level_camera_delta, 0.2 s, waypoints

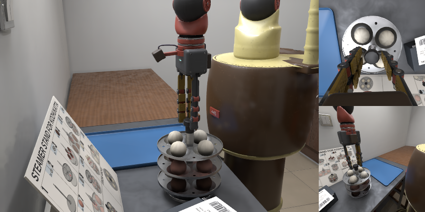R 73 278 747, 0 100 1, 25 1 -97, 43. Camera 490, -1 31 95, 100 2 0

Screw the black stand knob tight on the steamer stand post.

R499500501499464499482
